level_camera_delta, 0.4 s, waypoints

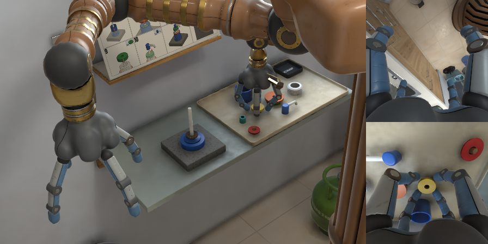R 186 1079 1498, 0 100 0, -99 0 17, 53, tips 0 -36 178, 36 0 178, 0 36 178, -36 0 178. L -234 707 747, 0 100 0, 68 0 73, 195, tips 0 110 179, 110 0 179, 0 -110 179, -110 0 179. Camera 1107, -5 60 80, 100 8 0

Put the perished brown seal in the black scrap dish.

R501496500500500500509t500496500i505500501m500505501r496500500 L500500500
